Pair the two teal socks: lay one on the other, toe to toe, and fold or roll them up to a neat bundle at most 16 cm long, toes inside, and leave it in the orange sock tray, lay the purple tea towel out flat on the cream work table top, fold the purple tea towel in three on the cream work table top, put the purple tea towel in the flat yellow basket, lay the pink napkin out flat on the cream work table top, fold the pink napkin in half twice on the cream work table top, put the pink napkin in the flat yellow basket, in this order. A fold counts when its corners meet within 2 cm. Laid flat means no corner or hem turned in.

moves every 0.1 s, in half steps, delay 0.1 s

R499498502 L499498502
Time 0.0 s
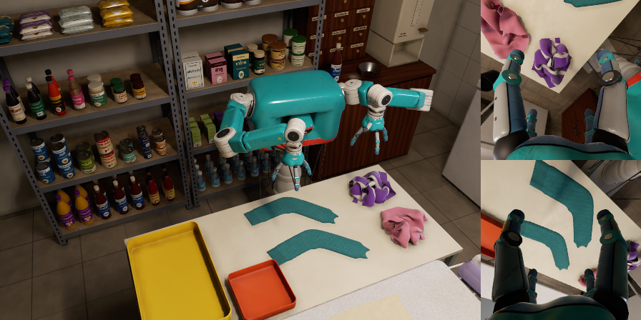C540 R545761537500600501598500518126t500427623i572500623m500572623r428500623e484738562 L627751575500600500402500482126t500573623i573500623m500427623r427500623e684725611

E491500
E467500
R499496502 E434501
E401501
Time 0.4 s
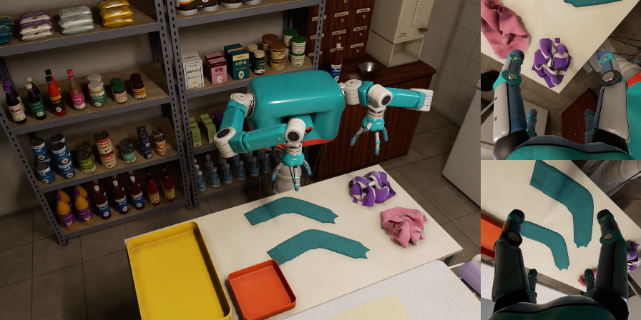C540 R545761537500600501598500518126t500427623i572500623m500572623r428500623e484738562 L627751575500600500402500482126t500573623i573500623m500427623r427500623e684725611

E376502
E364502
E366502
E383501
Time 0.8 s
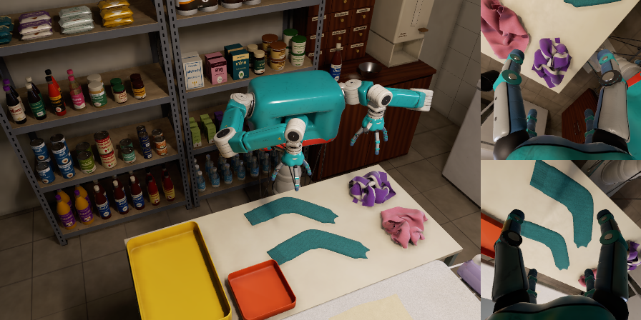C540 R545761537500600501598500518126t500427623i572500623m500572623r428500623e484738562 L627751575500600500402500482126t500573623i573500623m500427623r427500623e684725611

E412501
E448501
hold
hold
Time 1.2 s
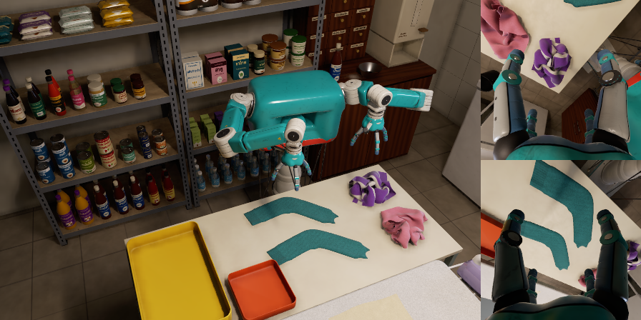C540 R545761537500600501598500518126t500427623i572500623m500572623r428500623e484738562 L627751575500600500402500482126t500573623i573500623m500427623r427500623e684725611

hold
L500496503
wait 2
E503501
E520511
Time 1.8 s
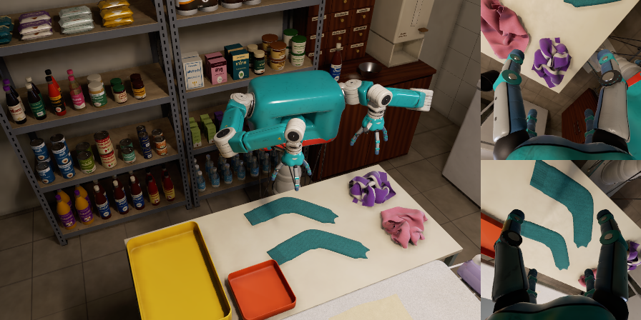C540 R545761537500600501598500518126t500427623i572500623m500572623r428500623e484738562 L627751576500600500402500482126t500573623i573500623m500427623r427500623e684725611

E549528
E584547
E612563
E628572
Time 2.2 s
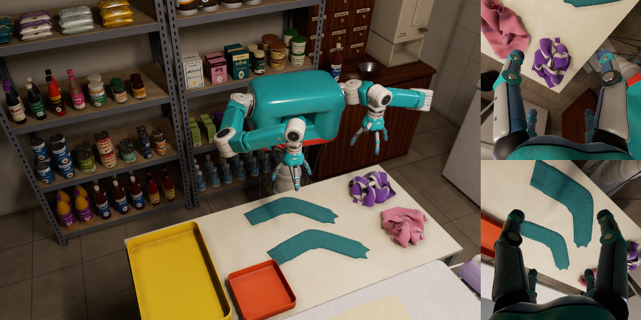C540 R545761537500600501598500518126t500427623i572500623m500572623r428500623e484738562 L627751576500600500402500482126t500573623i573500623m500427623r427500623e684725611

E628572
E612563
E582546
hold
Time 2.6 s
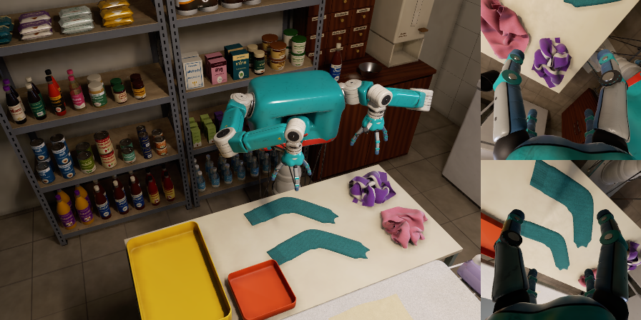C540 R545761537500600501598500518126t500427623i572500623m500572623r428500623e484738562 L627751576500600500402500482126t500573623i573500623m500427623r427500623e684725611

hold
hold
hold
hold
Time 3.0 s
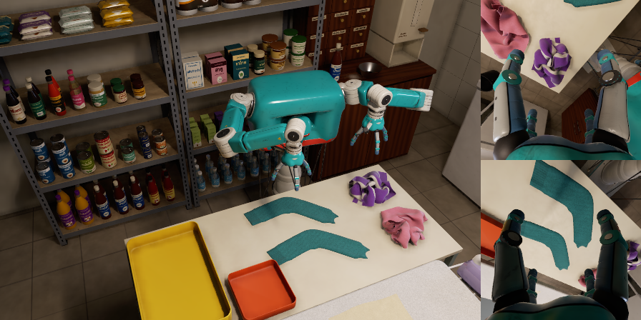C540 R545761537500600501598500518126t500427623i572500623m500572623r428500623e484738562 L627751576500600500402500482126t500573623i573500623m500427623r427500623e684725611

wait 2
Li501500500r499500500
Li506500497r494500497
Li512500494r488500494
Li515500491r485500491
Li514500491r486500491
Li511500492r489500492
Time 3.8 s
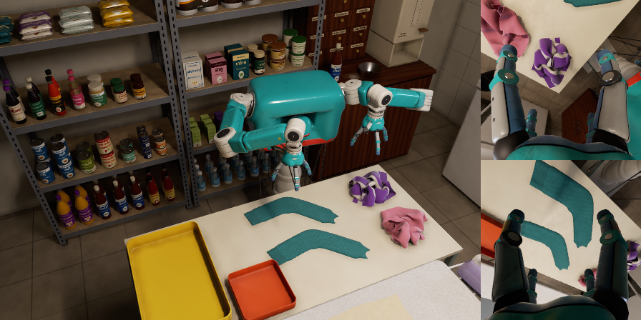C540 R545761537500600501598500518126t500427623i572500623m500572623r428500623e484738562 L627751576500600500402500482126t500573623i583500618m500427623r417500618e684725611

Li508500494r492500494
Li506500496r494500496
hold
Ri501500500r499500500
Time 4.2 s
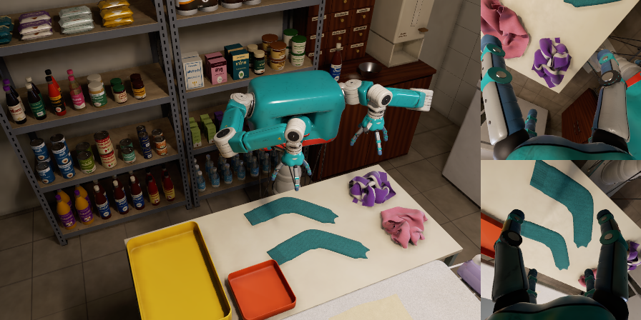C540 R545761537500600501598500518126t500427623i572500623m500572623r428500623e484738562 L627751576500600500402500482126t500573623i596500609m500427623r404500609e684725611

Ri506500497r494500497
Ri512500494r488500494
Ri515500492r485500492
Ri514500491r486500491 Li502500498r498500498
Ri510500493r490500493
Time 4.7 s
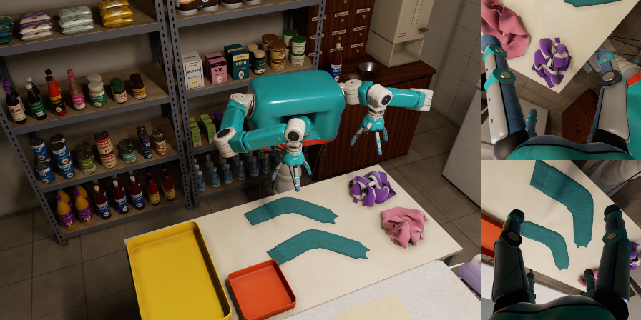C540 R545761537500600501598500518126t500427623i586500617m500572623r414500617e484738562 L627751576500600500402500482126t500573623i595500610m500427623r405500610e684725611

hold
Ri504500496r496500496
Ri503500497r497500497
Ri503500497r497500497 B497500500
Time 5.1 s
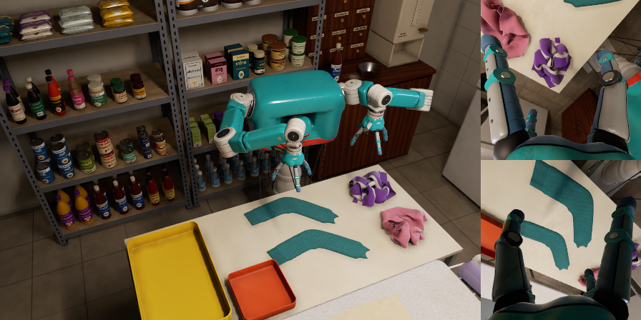C540 R545761537500600501598500518126t500427623i592500612m500572623r408500612e484738562 L627751576500600500402500482126t500573623i595500610m500427623r405500610e684725611

Ri505500496r495500496 B487500500
B476500500
B473500500
B480500500
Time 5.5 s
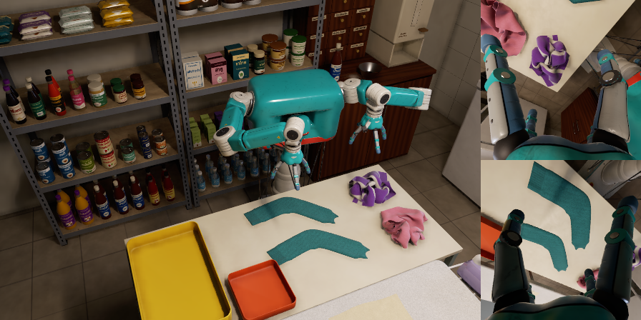C540 R543761545500600501598500518126t500427623i595500610m500572623r405500610e483738570 L626751583500600500402500482126t500573623i595500610m500427623r405500610e682725620

B492500499
B498500495
B499500487
B500500478
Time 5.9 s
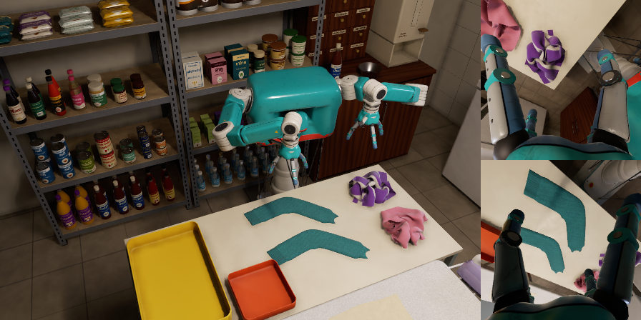C540 R542762547499600501598500517126t500427623i596500609m500572623r404500609e481738574 L625752584500600501402500483126t500573623i595500610m500427623r405500610e681725620

L497494508 B500499471
R498500500 B500498465
B500497458
B501496452
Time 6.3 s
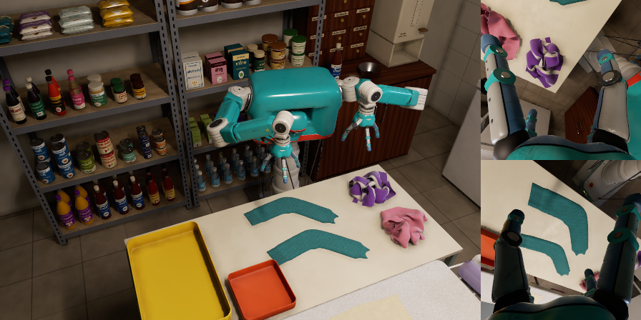C540 R531762550500600501600500508126t500427623i596500609m500572623r404500609e472739582 L618751580500600500400500492126t500573623i595500610m500427623r405500610e676725608

L498496502 B501494447
B500492444
B500490439
R498496502 L500496502 B500488432
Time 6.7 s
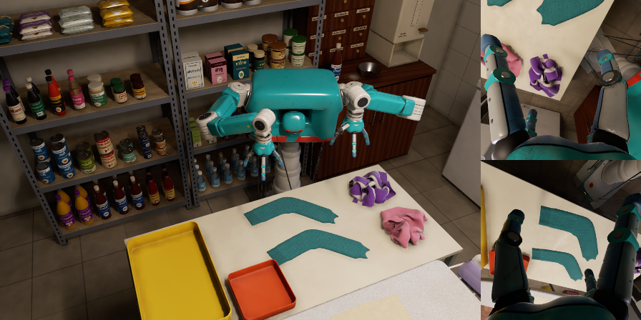C540 R514762556500600501600500492126t500427623i596500609m500572623r404500609e460739598 L603751571500600500400500508126t500573623i595500610m500427623r405500610e665725588

B501486428
B502483423
B503481423
B503478426
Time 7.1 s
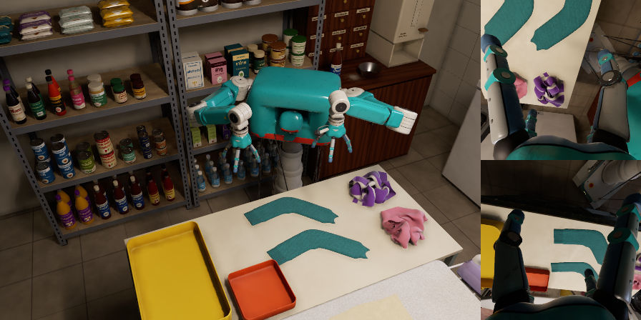C540 R493761567500600501596500472126t500427623i596500609m500572623r404500609e450739616 L584751564500600500404500528126t500573623i595500610m500427623r405500610e651725571

B504475425
R500494504 L500496504 B508473425
B508473426
B505473429
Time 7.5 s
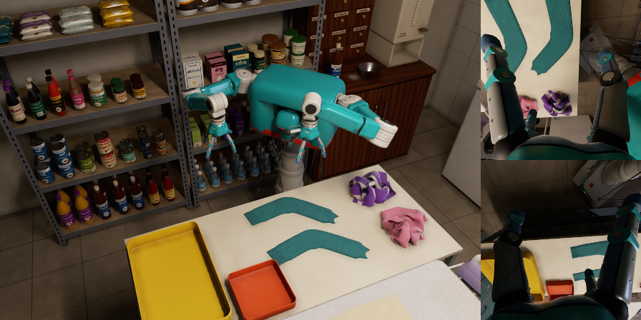C540 R470761587500600501586500449126t500427623i596500609m500572623r404500609e440738645 L558751562500600500414500551126t500573623i595500610m500427623r405500610e623725551

B504470437
B503466445
B502464443
B501462444
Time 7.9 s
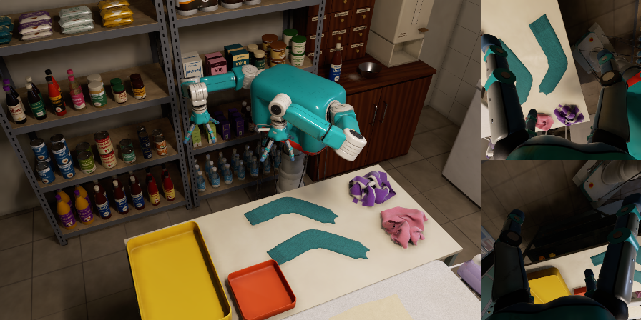C540 R450761612500600501568500427126t500427623i596500609m500572623r404500609e438739680 L527751563500600500432500573126t500573623i595500610m500427623r405500610e583725533

B500459449
B500456455
B499453460
B499451464
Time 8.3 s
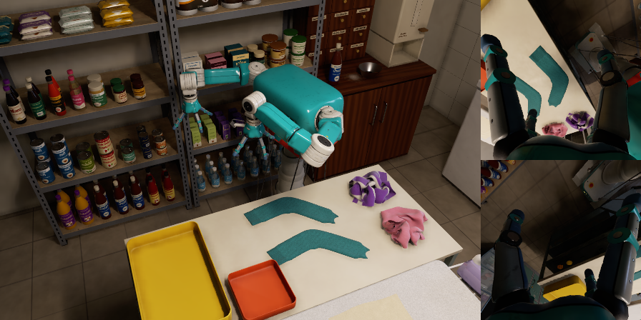C540 R441761631501600501554500416126t500427623i596500609m500572623r404500609e442739697 L508751569500600500446500584126t500573623i595500610m500427623r405500610e561725529

R503496499 B498449469
L502496501 B498446476
B497445480
B497443486
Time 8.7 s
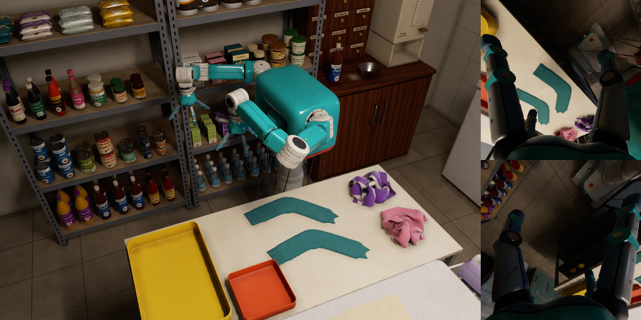C540 R436762647501600501541500409126t500427623i596500609m500572623r404500609e447739711 L493751575500600500460500591126t500573623i595500610m500427623r405500610e540725528

B496442491
B496441490
B496441488
B498441488
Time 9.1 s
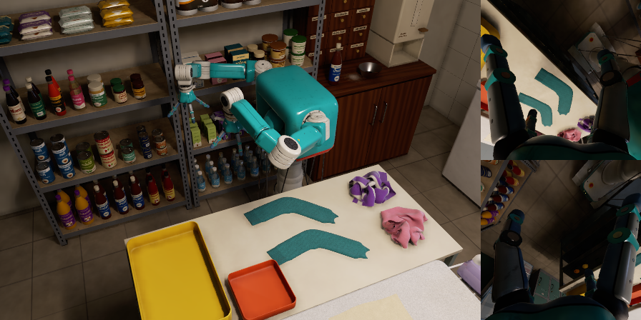C540 R436761650501600501538500407126t500427623i596500609m500572623r404500609e448738714 L490751577500600500462500593126t500573623i595500610m500427623r405500610e536725528

B508441490
B524440505
R491504495 B537441520
L495502490 B547442522
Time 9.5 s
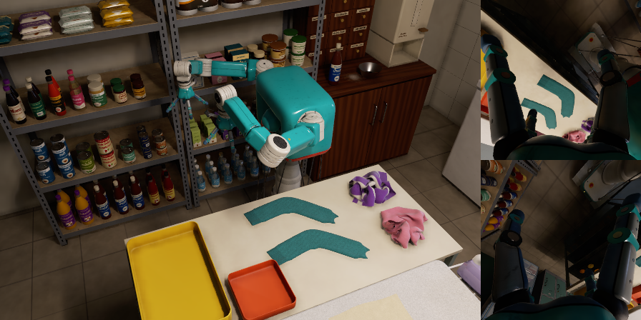C540 R428761656501600500532500405126t500427623i596500609m500572623r404500609e442739718 L478751579500600499468501595126t500573623i595500610m500427623r405500610e518725527

B555443523
B559444523
B560445523
R501496498 B557446523
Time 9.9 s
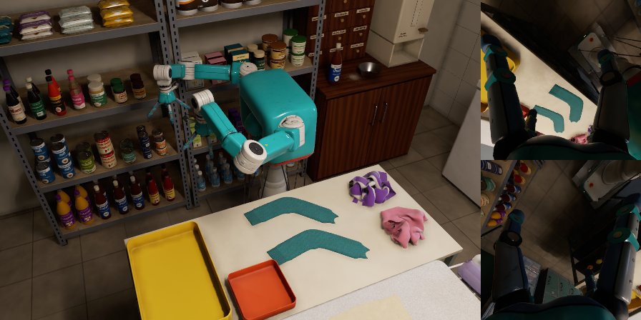C540 R409762649501600500532500405126t500427623i596500609m500572623r404500609e425739712 L459751572500600500468500595126t500573623i595500610m500427623r405500610e502725521

B549447524
B538447524
B525448524
B512448525
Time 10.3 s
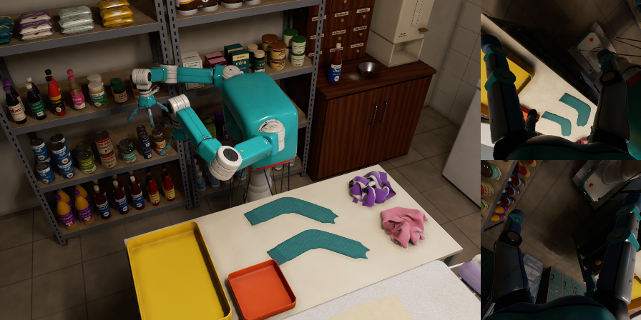C540 R389762642501600501532500405126t500427623i596500609m500572623r404500609e406738706 L439751566501600500468500595126t500573623i595500610m500427623r405500610e483725515

R506496502 B505448529
B502449526
B500450518
L499498502 B500451522
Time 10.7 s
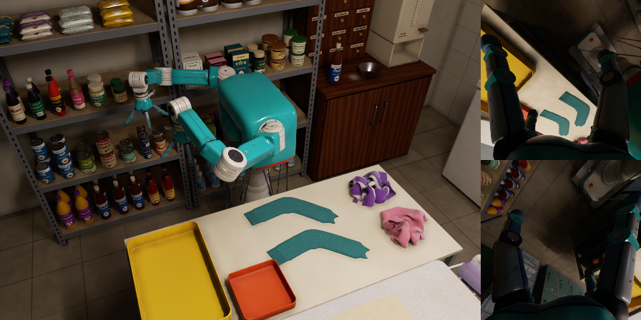C540 R388761633501600501539500408126t500427623i596500609m500572623r404500609e399738696 L443751561500600500462500592126t500573623i595500610m500427623r405500610e491725513

B499453523
R502496501 B499453533
B499455539
B498456544
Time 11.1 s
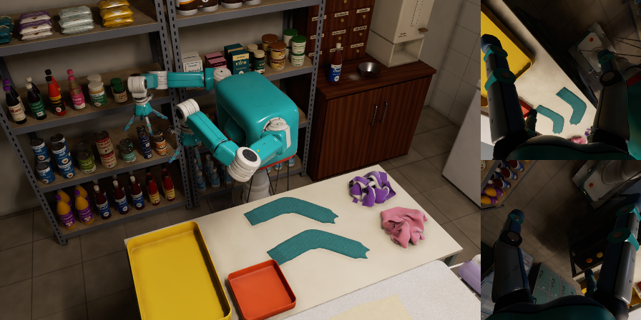C540 R390761623501600501547500412126t500427623i596500609m500572623r404500609e395738687 L452751555500600500453500588126t500573623i595500610m500427623r405500610e503725512

R500498500 B498457558
L507496497 B496460559
B495463561
B495465566
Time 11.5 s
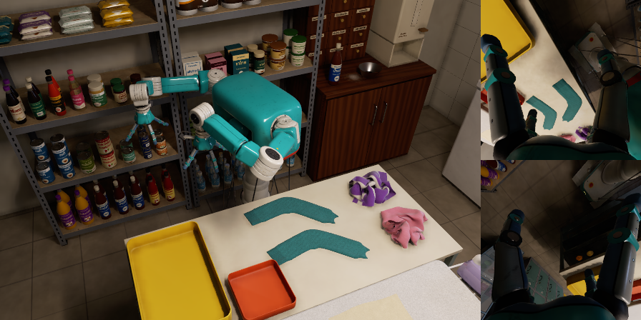C540 R396762603501600501562500422126t500427623i596500609m500572623r404500609e389739665 L468751548500600500438500579126t500573623i595500610m500427623r405500610e529725515

B495468566
B494471571
R501496499 B494473575
B495477572
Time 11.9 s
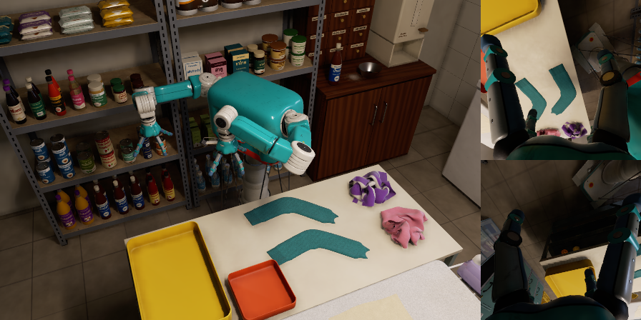C540 R408762581501600501578500438126t500427623i596500609m500572623r404500609e388738640 L491751543500600500422500563126t500573623i595500610m500427623r405500610e559725525

L500498500 B496481574
B497483582
B498486585
R503496501 L503496501 B498489583
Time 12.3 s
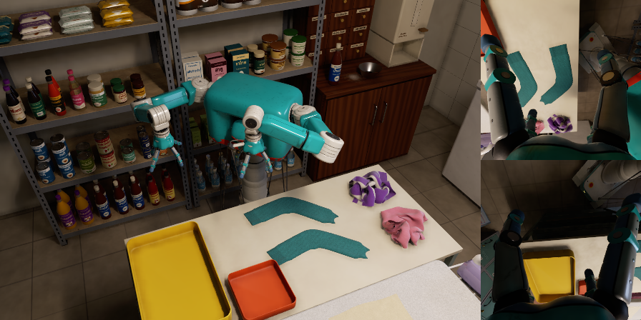C540 R423761564500600501589500454126t500427623i596500609m500572623r404500609e391738620 L512751543500600500411500546126t500573623i595500610m500427623r405500610e578725537

B498492583
R501498502 B499495581
B500498579
B501501578
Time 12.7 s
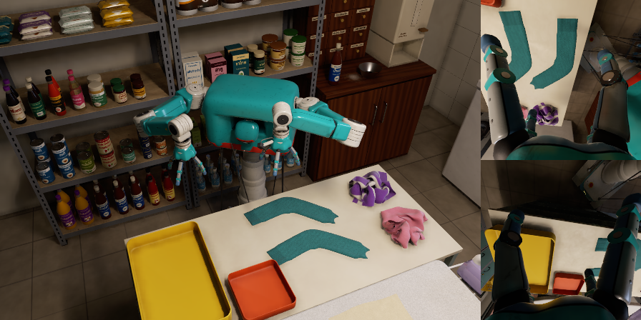C540 R446761547500600501597500477126t500427623i596500609m500572623r404500609e400738594 L537751549500600500403500523126t500573623i595500610m500427623r405500610e603725558

B501504576
B502506571
B502509565
B502511560
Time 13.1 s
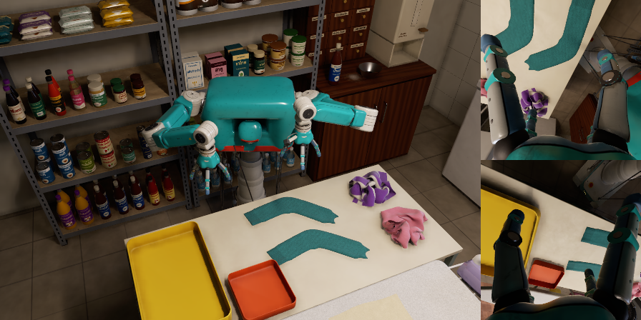C540 R472761534500600501600500502126t500427623i596500609m500572623r404500609e418738566 L560751559500600500400500498126t500573623i595500610m500427623r405500610e622725587

B502514554
B501516546
B500518536
B499520533
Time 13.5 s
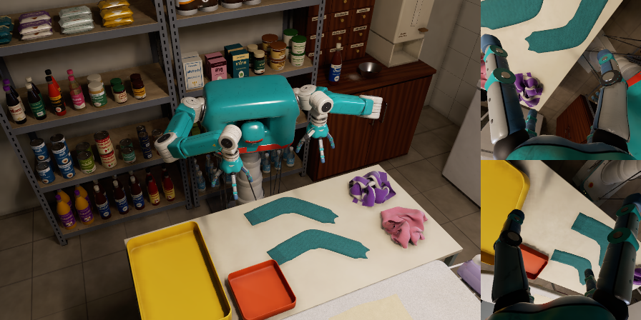C540 R489761529499600501599500517126t500427623i596500609m500572623r404500609e429738554 L572751566500600500401500483126t500573623i595500610m500427623r405500610e629725601

B497522527
B496523522
B496524522
B496525516
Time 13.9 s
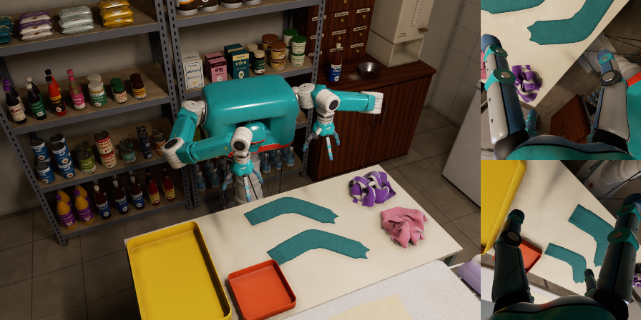C540 R499761526500600501597500526126t500427623i596500609m500572623r404500609e437738546 L579751571500600500403500475126t500573623i595500610m500427623r405500610e632725611

L500498500 B497526509
B506526506
B520527500
R504500495 B530526484
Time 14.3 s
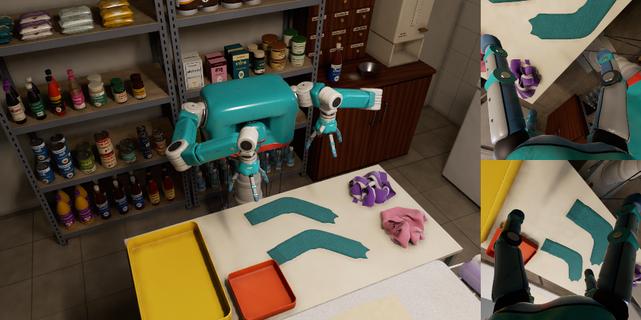C540 R505761525500600500595500530126t500427623i596500609m500572623r404500609e442738541 L582750574501600500405501470126t500573623i595500610m500427623r405500610e634725615

L500502487 B529525479
R494498500 B519525479
hold
hold
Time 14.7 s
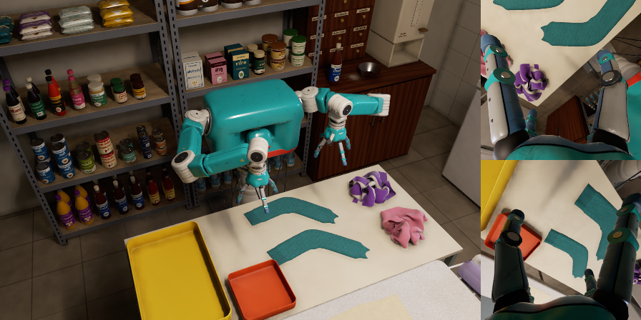C540 R510762512499600501595500531126t500427623i596500609m500572623r404500609e444738531 L587751560500600501405500469126t500573623i595500610m500427623r405500610e638725601

L493496502
hold
hold
hold
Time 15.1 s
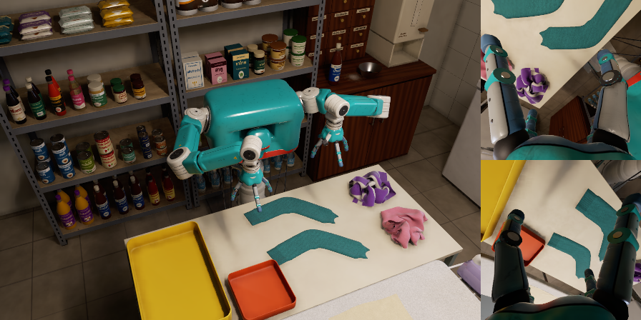C540 R506762513499600501596500527126t500427623i596500609m500572623r404500609e443739532 L585751559500600500404500473126t500573623i595500610m500427623r405500610e637725600

hold
hold
hold
R499496502
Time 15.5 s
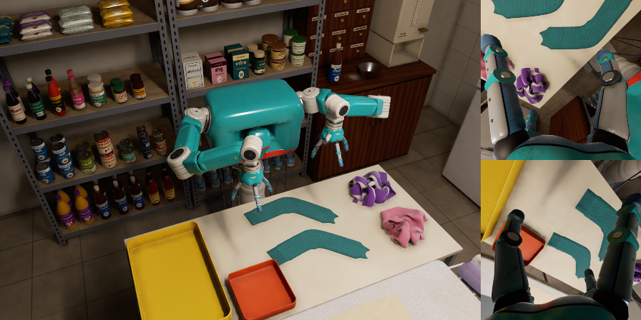C540 R506762513499600501596500527126t500427623i596500609m500572623r404500609e443739532 L585751559500600500404500473126t500573623i595500610m500427623r405500610e637725600

R499496504 B500500500 E501493
E501471
E500438
E500408
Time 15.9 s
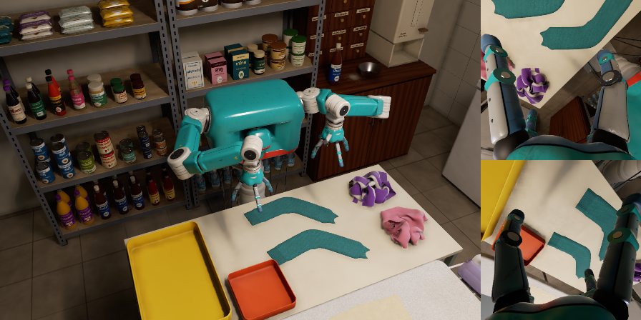C540 R506762513500600501596500528126t500427623i596500609m500572623r404500609e443738532 L585751558500600500404500473126t500573623i595500610m500427623r405500610e637725599

E500391
E500394
E500416
hold
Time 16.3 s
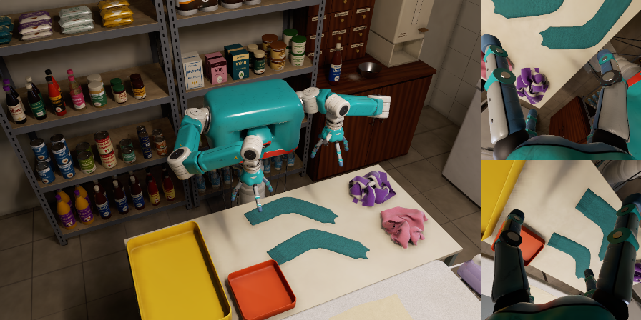C540 R506762513500600501596500527126t500427623i596500609m500572623r404500609e443739532 L585751559500600500404500473126t500573623i595500610m500427623r405500610e637725600

hold
hold
hold
hold
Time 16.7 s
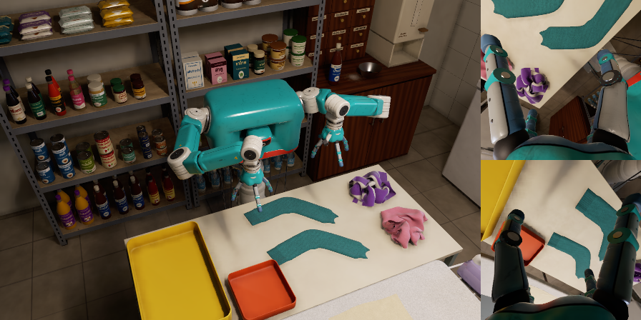C540 R506762513500600501596500527126t500427623i596500609m500572623r404500609e443739532 L585751559500600500404500473126t500573623i595500610m500427623r405500610e637725600

hold
hold
R511506497500498500500t500506500m500494500e504494501 L507508483500504500500t500494500i501500499m500506500e500498500
R524518490500496500500t500512500m500488500e512486501 L516522461498510499500t500488500m500512500e498494499
